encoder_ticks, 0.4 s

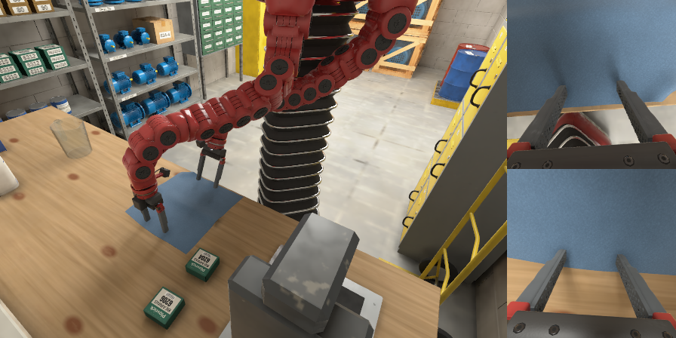R joints 25 17 25 8 28 -31 -21, 360 -643 915, 0 0 -100, 71 71 0, 73. L joints -99 18 5 9 -14 -24 -130, 188 -465 919, 31 -31 -90, -70 -71 0, 73. Torso joints 848. Camera 976 -476 1583, -77 19 -62, 22 98 2
2331,2246,2330,2133,2363,1696,1807,73,925,2253,2100,2150,1886,1773,564,73,848

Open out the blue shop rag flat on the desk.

2337,2251,2324,2128,2348,1700,1801,73,928,2253,2099,2149,1888,1776,564,73,848
